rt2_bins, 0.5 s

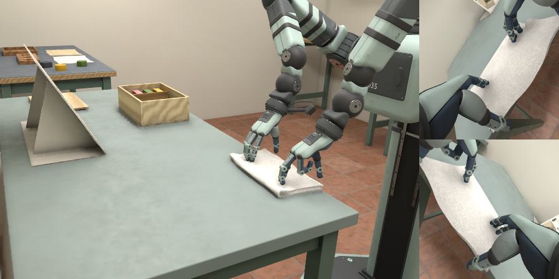R 458 -81 19, -5 -1 -100, 98 20 -5, 81, tips 13 -5 104, 18 93 102, 4 96 102, -11 85 102. L 461 83 19, -5 1 -100, -98 19 5, 81, tips 12 6 104, 20 -92 103, 5 -96 102, -8 -34 56. Base. Camera 1061 754 423, -43 -84 -34, -89 45 2

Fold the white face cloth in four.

0 126 128 129 129 124 128 20 128 128 128 128 125 129 127 118 130 128 128 128 125 128 128 126 126 128 18 128 128 128 129 131 128 129 138 130 128 128 128 128 128 128
